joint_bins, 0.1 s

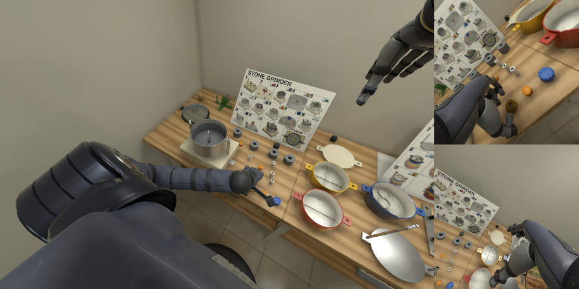R joints 105 15 -72 91 -111 101 -110, 550 2 482, 0 0 -100, 100 0 0, 96, tips 15 -12 123, 21 106 124, 4 106 125, -13 107 122, -28 104 102. L joints 12 33 -52 118 -2 -78 59, 424 121 22, 0 1 -100, -100 0 0, 26, tips 16 -18 107, 16 -75 108, 6 -43 74, -10 -40 66, -21 -39 60. Torso joints 768. Base. Head 40 52. Camera 108 49 673, 48 40 -78, 64 -77 0

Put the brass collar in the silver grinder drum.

128 128 128 128 128 128 128 255 128 128 128 128 128 128 128 128 128 128 128 128 128 128 128 128 128 128 127 128 129 128 69 128 128 128 128 128 128 128 128 128 128 128 128 128 128 128 128 128 128 128 128 128
